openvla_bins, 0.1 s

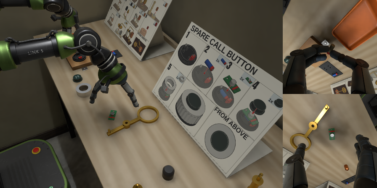R -92 22 869, -3 73 69, -99 -13 9, 126, tips 0 -75 146, 12 74 147, -12 74 147. L -304 -235 1168, 3 76 65, 33 -62 71, 3, tips 0 8 130, 12 -10 131, -12 -14 129. Base. Camera 683, 0 -73 -68

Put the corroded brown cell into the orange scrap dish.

128 128 128 128 128 128 255 128 128 128 128 128 128 128 128 128 125 124 133 128 119 121 0 128 128 128 128 128 128 128 128 128 128 128 128
